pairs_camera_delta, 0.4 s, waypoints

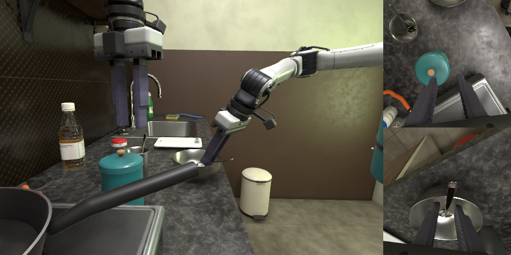R 53 96 605, -42 79 44, -61 11 -79, 28. L -122 -13 398, -2 98 21, 90 10 -42, 38. Camera 281, 2 -98 -20

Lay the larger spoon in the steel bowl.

R: position x=+15 y=-82 z=-26
